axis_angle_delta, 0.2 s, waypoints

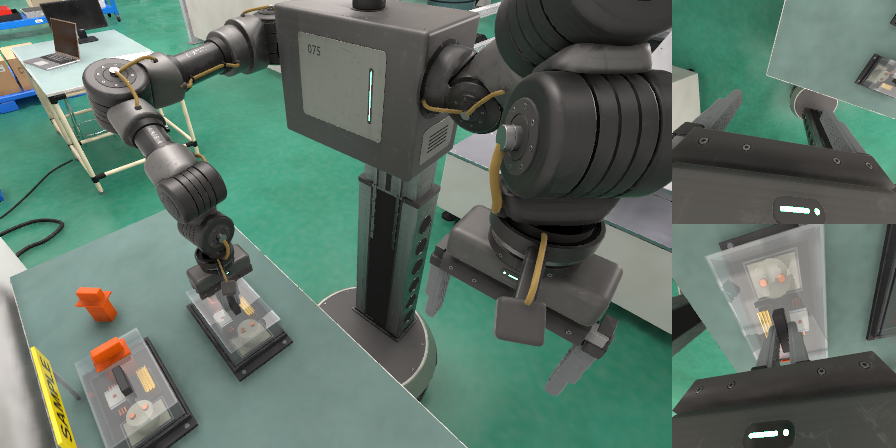R 461 -18 87, 0 0 -100, 99 -10 0, 13. L 422 455 406, 0 0 -100, 0 -100 0, 110. Base. Camera 662 484 719, -55 -52 -65, -68 74 -2

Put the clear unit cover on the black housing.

right position: 0.0 0.1 0.0; rotation: -0.79 0.61 0.08 0.1; gripper: 3.6
left position: 0.0 0.0 0.0
base: 0.0 0.0 0.0
